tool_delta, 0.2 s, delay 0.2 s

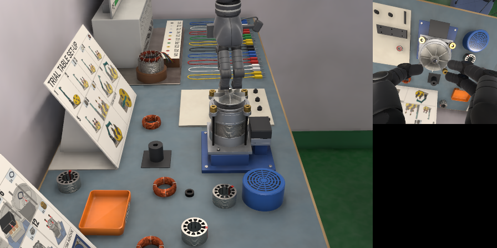R 88 502 1006, 0 100 0, 9 0 -100, 49, tips 0 -36 159, 15 35 160, -15 34 160. Base. Camera 727, -2 53 85, 100 3 0

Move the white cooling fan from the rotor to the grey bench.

R500501521500500500499t500500500i500500500m500500500 B500500500
